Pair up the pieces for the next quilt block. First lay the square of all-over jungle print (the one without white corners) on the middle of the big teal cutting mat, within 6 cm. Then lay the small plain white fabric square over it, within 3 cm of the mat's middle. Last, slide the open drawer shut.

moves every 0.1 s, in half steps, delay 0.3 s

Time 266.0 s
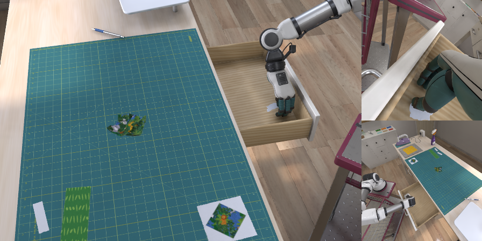C546 R583760518500600500531500405027t516525624i521567625m504567625r488568622e656668550

R492468520505496496500t500498500
R489474528509496495500
R492482524
Rt500499500
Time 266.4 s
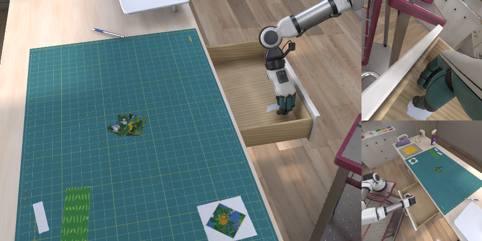C546 R583757518501600500533500406024t515529624i521567625m504567625r488568622e656666549

hold
R502498499
hold
Rt500497501i500504501m500498499
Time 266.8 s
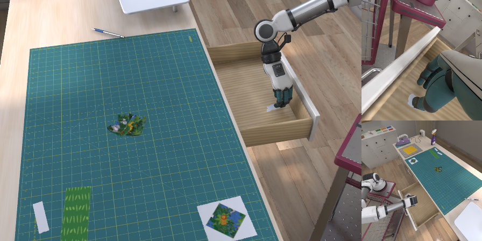C546 R581754523504600504535503406026t515527624i521567625m504567625r488568622e653663548

Rt500487502i499515502m500487489r500493497
Rt499474501i496528501m501478473r501477479
Rt500468498i495531497m502479461r502472458
Rt500475497i495522496m501493466r502484457
Ri498510497m501499482r501497469
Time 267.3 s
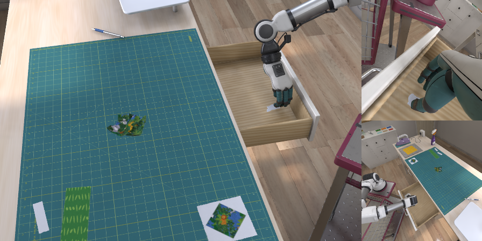C546 R581754522504600504535503406035t515518626i520578627m504558618r488562619e653663548

Rm500499493r500500488
Rm500499495r500500494
hold
hold
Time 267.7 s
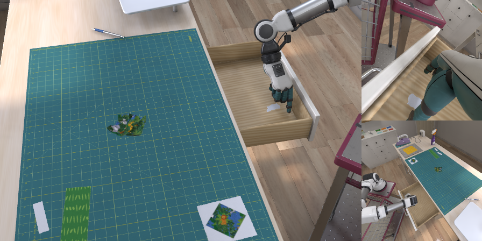C546 R581754522504600504535503406071t515489623i515605624m506544579r490540570e653663548

hold
R500498504
R498498511502498499500
R496498518
R494500524502498499500
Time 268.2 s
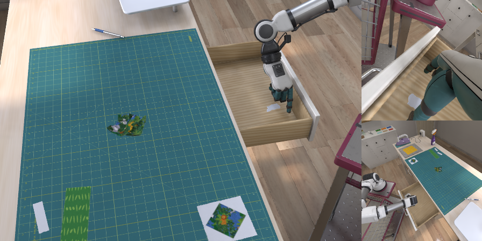C546 R581754522504600504535503406071t515488623i515605624m506543574r490540566e653663548

R490502529504498500500e483500500
R487504533504498500500
R487504535504498499500
R489508534504498499500
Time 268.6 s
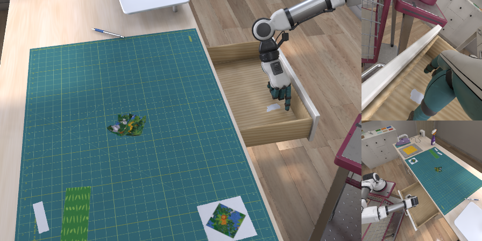C546 R580754526504600505536503407071t515488623i515605624m506543574r490540566e651664549

R492510529
R495512521504498500500
R498512511
R500512504
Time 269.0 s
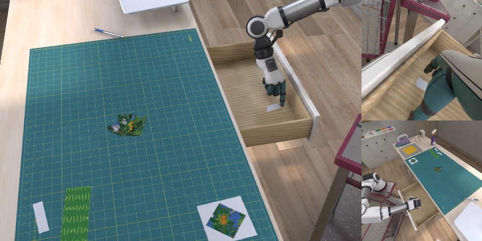C546 R577756533505600508538506408071t515488623i515605624m506543574r490540566e647665549

R501510502
R501506502
R500504500
R502502499
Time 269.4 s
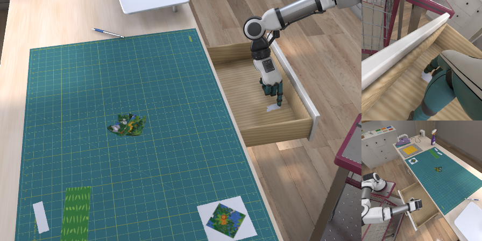C546 R576759536505599510538507408071t515488623i515605624m506543574r490540566e646667549

hold
Ri499500500
hold
hold
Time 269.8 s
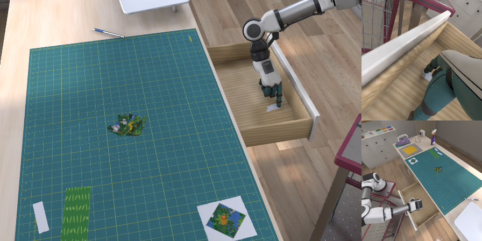C546 R575760536505599510539507408071t515488623i516606624m506543574r490540566e645668550

hold
R504502505
R506502511
R509502518
R509504524i501497501
R512502527
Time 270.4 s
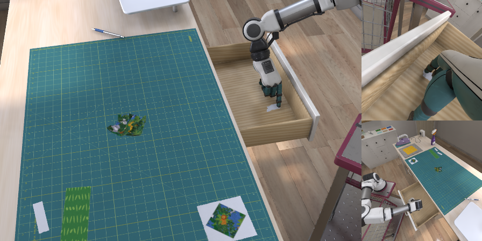C546 R576760537505599509538507408072t515488623i514607623m506543574r490540566e645668550

R514502531i502494502
R514500533i502493502
R514500533
R514500533i501493502
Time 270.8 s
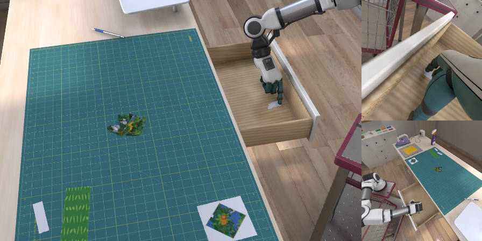C546 R577761542505599509538506408073t515488623i514609622m506543574r490540566e647669550

R513502534i501493503
R512502532i501491503
R511504528504500500500i501489503
R507508525i501488503
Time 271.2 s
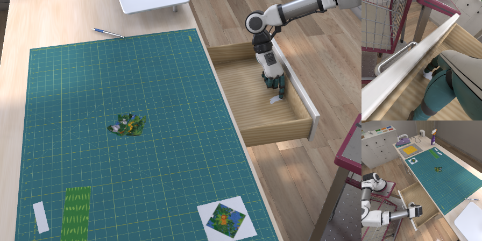C546 R580761548505599509538506408072t515488623i515606623m506543574r490540566e648670551

R506510521505500502500i501488503
R505512519i502487504
R504514518507498502500
hold
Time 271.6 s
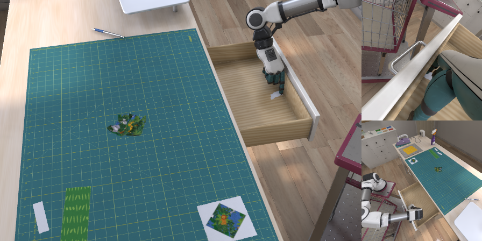C546 R581761554505599509538506408071t515488623i514605623m506543574r490540566e649671551

Ri503483505
R505512507
Ri504483505
R505512507
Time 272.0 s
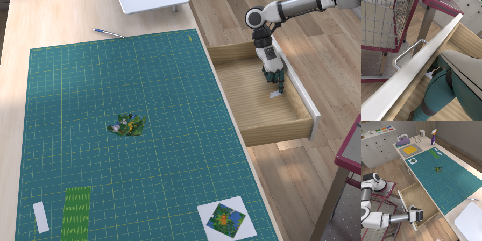C546 R581761555506599509538506408073t515488623i514609622m506543574r490540566e648672551

R504512511509502501500
R504512518511504496500
R502514523515504488500i503483505
R500512528517504483500
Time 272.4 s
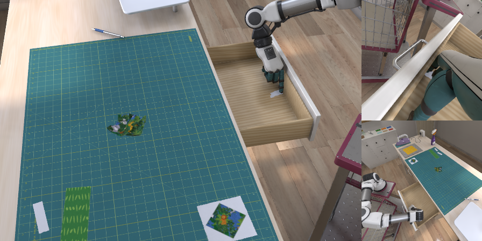C546 R581761556506599509538506408073t515488623i515608623m506543574r490540566e648672551

R498512529518504480500
R498512529518506478500
R500508528519506476500i501482505
R500504528519504476500i500482505e445500489
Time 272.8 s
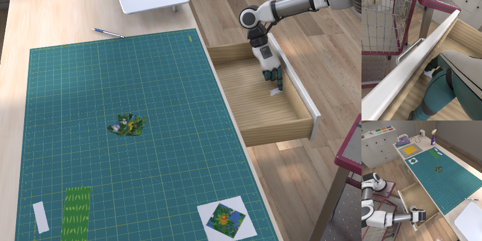C546 R580761560517598513535506407073t515488623i517610622m506543574r490540566e642673551

R500502528517504477500i499483504e446502488
R499498526515504477500
R500496523512504481500i498488502
R500494523511504483500
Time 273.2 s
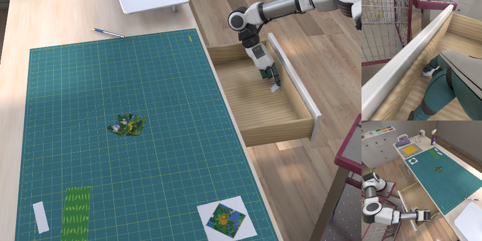C546 R580761565536591519532507406071t515488623i518605624m506543574r490540566e631674549

R501490521510504486500i499495501
R501486519507504489500
R503486518504504494500
R504488516503504497500i501500500
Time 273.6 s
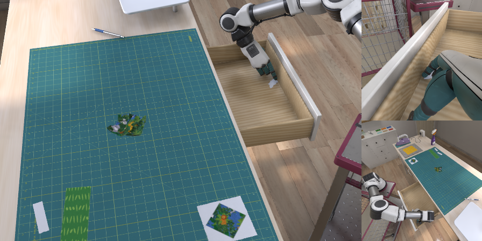C546 R580759570549584523529508405065t515488623i515593626m506543574r490540566e622676547

Ri501500500
R505496502501500497500i502501500
hold
hold
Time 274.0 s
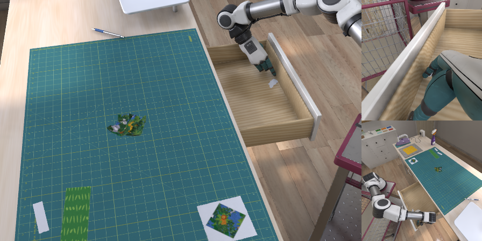C546 R579757573554581523526510404065t515488623i514593626m506543574r490540566e619678546

Ri503502500
hold
Ri503502500
Ri502503500
Ri502503500
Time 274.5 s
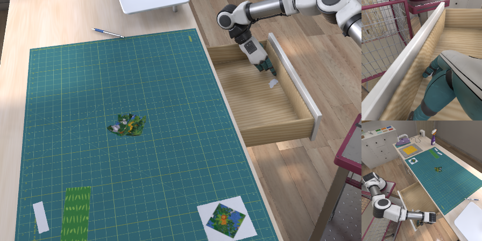C546 R580757574555581523526510404066t515488623i515594626m506543574r490540566e618678546

hold
Ri502503499
hold
Ri502504499
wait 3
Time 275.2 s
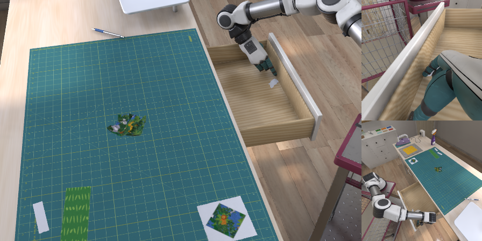C546 R580757574555580523526510404067t515488623i516596626m506543574r490540566e618678546

Ri502501500
hold
hold
hold
Ri502500500
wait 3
Ri501499501
hold
Ri501498501
hold
Ri501499500
Ri501500500
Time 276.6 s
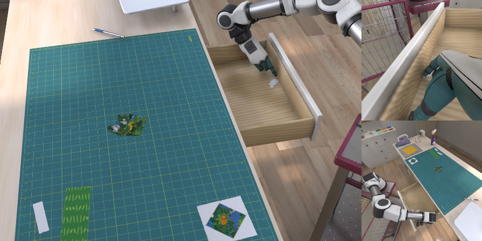C546 R580757574555580523526510404067t515488623i516597626m506543574r490540566e618678546

Ri501501500
hold
Ri501501499
Ri501502499
Ri501503499
Ri501502500
hold
Ri501500500
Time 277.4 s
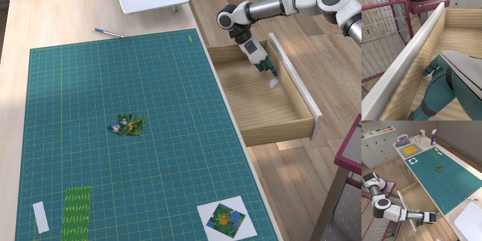C546 R580757574555581523526510404068t515488623i516598625m506543574r490540566e618678546

hold
Ri501499500
hold
Ri501498501
hold
Ri501497501
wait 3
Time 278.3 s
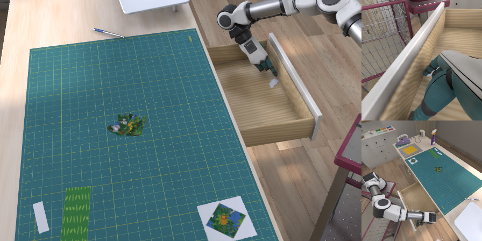C546 R580757574555581523526510404068t515488623i515599626m506543574r490540566e618678546

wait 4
Ri501499500
hold
hold
hold
Ri501498501
hold
Ri501497501
hold
Ri501498500
hold
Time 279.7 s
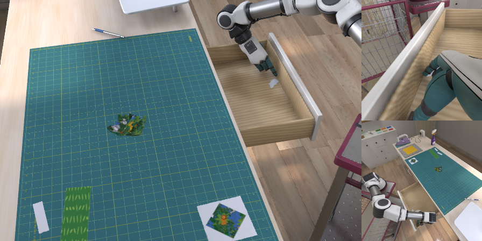C546 R580757574555581523526510404067t515488623i516597626m506543574r490540566e618678546

Ri501499500
hold
hold
hold
Ri501498501
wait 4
Ri501499500
Ri501500500
hold
hold
Ri501500500
hold
hold
hold
Ri501501500
hold
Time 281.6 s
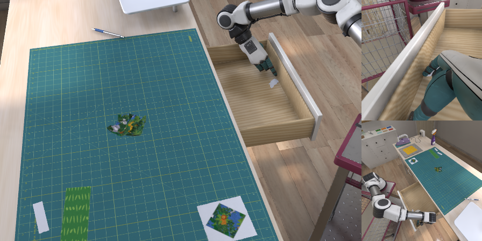C546 R580757574555581523526510404067t515488623i516597626m506543574r490540566e618678546

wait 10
Ri500502500
hold
hold
Ri501501499
Ri501502499
Ri501503499
hold
hold
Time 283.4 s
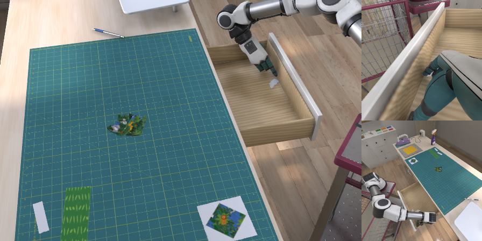C546 R580757574555581523527510404068t515488623i515599626m506543574r490540566e618678546

Ri501500500
Ri500499500
hold
Ri500498501
hold
Ri500497501
hold
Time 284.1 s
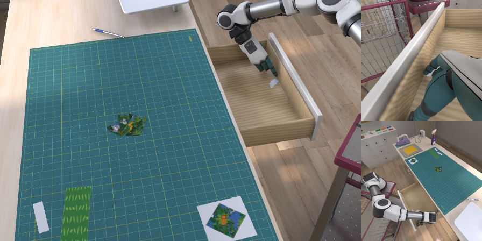C546 R580757574555581523527510404069t515488623i515601625m506543574r490540566e618678546

hold
Ri501500500
hold
Ri501501499
hold
Ri501501500
hold
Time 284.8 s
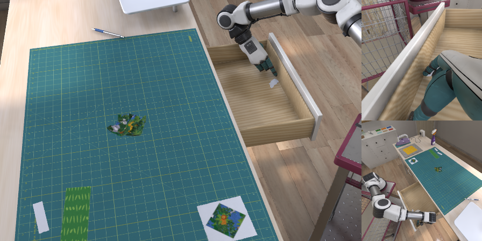C546 R580757574555581523527510404068t515488623i515598626m506543574r490540566e618678546

Ri501500500
Ri500499500
hold
Ri500498501
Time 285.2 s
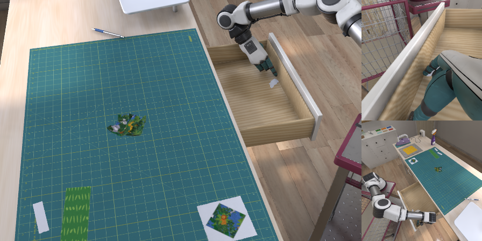C546 R580757574555581523527510404068t515488623i516599625m506543574r490540566e618678546

Ri501498501
hold
Ri501498500
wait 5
Ri500498501
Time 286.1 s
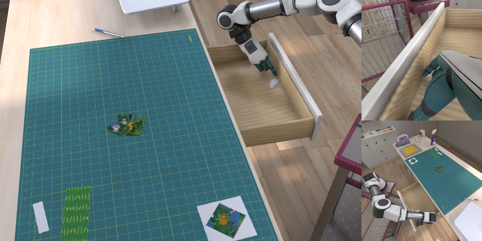C546 R580757574555581523527510404067t515488623i516597625m506543574r490540566e618678546

hold
Ri500497501
Ri501498501
Ri501499500
Ri501500500
Ri501501499
Ri501502500
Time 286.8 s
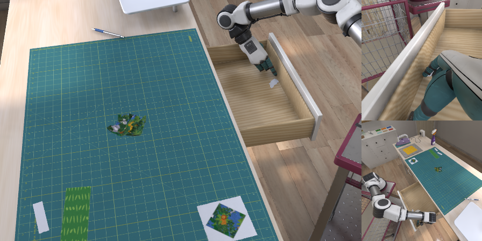C546 R580757574555581523527510404066t515488623i515596626m506543574r490540566e618678546

hold
Ri501502500
Ri501501499
Ri501502499
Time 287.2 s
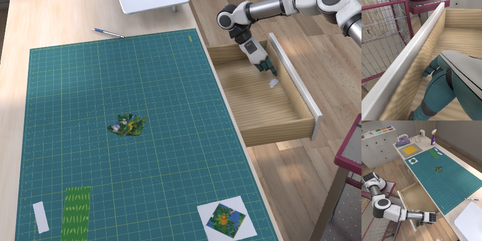C546 R580757574555581523527510404067t515488623i515596626m506543574r490540566e618678546

Ri501503499
R502496499501500504500i501502500
R501492497503498507500i501501500
R500488494504494511500i500503500
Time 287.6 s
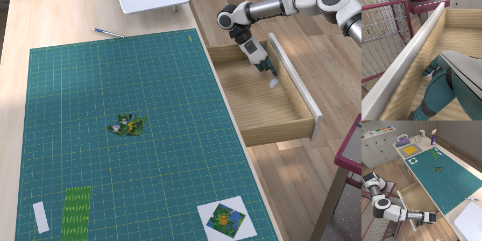C546 R580757574555581523527510404067t515488623i515598625m506543574r490540566e618678546

R500486489506492517500i499505499
R501486485508492522500i499505499
R502484482510492526500
R503484480511490528500
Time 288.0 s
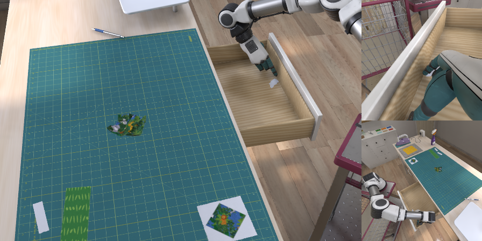C546 R579756573550582526528513405069t515488623i516600625m506543574r490540566e621675546

R505486474511488528500
R507488474510486526500
R507488474508486527500e552458491
R506490476508486527500
